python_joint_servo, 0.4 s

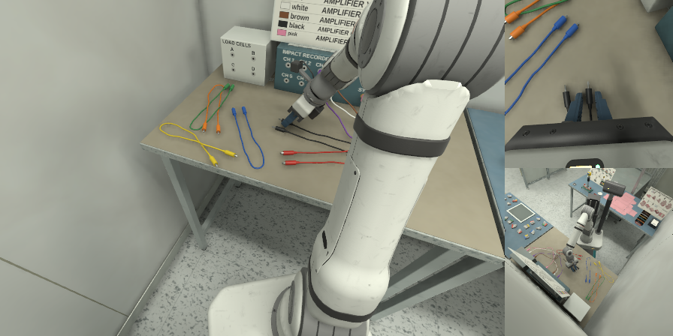R joints 20 13 113 39 47 -91, 562 -75 16, 36 35 -86, 71 -70 0, 22. Torso joints 307. Base. Head -10 49. Camera 1 137 475, 64 -11 -76, -17 -98 0
arm.servo_j([0.350, 0.232, 1.972, 0.673, 0.819, -1.582])
arm.gripper.move(0.022)
torso.move(0.307)
base.move(0.000, 0.000, 0.000)
head.move(-0.175, 0.859)

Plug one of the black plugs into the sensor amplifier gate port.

arm.servo_j([0.351, 0.238, 1.975, 0.681, 0.812, -1.592])
arm.gripper.move(0.000)
